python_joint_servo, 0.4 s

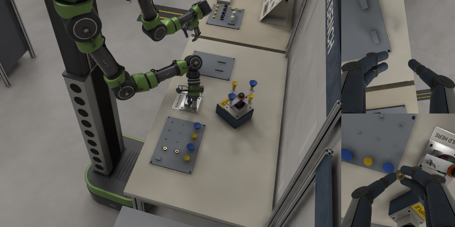R joints -45 11 86 -40 -107 -81, 433 42 145, 0 0 -100, -47 88 0, 5, tips 0 -10 144, 12 13 146, -12 10 146. L joints 59 8 86 -40 -105 -78, 237 609 121, -1 0 -100, -97 22 1, 36, tips 0 27 145, 12 -26 147, -12 -26 146. Torso joints 841. Base. Camera 709 -1020 1374, -22 61 -76, 94 35 1
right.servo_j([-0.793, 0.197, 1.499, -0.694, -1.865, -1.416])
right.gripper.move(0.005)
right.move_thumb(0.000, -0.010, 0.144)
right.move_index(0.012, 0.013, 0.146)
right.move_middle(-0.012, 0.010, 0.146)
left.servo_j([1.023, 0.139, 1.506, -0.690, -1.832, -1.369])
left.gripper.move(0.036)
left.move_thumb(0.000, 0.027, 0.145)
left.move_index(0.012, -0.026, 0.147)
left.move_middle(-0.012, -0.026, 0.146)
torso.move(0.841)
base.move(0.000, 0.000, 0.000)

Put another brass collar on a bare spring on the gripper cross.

right.servo_j([-0.930, 0.371, 1.325, -0.702, -1.729, -1.570])
right.gripper.move(0.000)
right.move_thumb(0.000, -0.006, 0.142)
right.move_index(0.012, 0.007, 0.144)
right.move_middle(-0.012, 0.006, 0.144)
left.servo_j([1.023, 0.138, 1.508, -0.690, -1.833, -1.370])
